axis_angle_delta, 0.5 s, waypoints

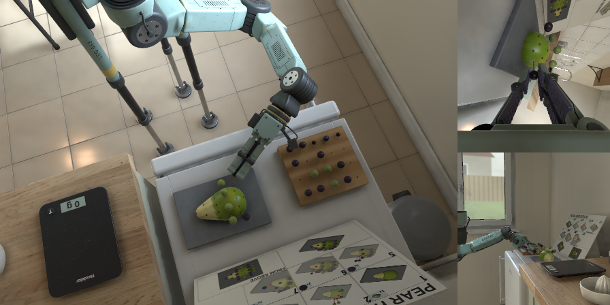R 662 -16 911, 24 -91 -33, 25 -27 93, 16. Base. Camera 861 -132 1699, -30 14 -94, 59 81 -6

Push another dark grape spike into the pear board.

position: 0.2 -0.1 -0.3; rotation: -0.41 0.11 -0.91 2.6; gripper: 1.2
base: 0.0 0.0 0.0
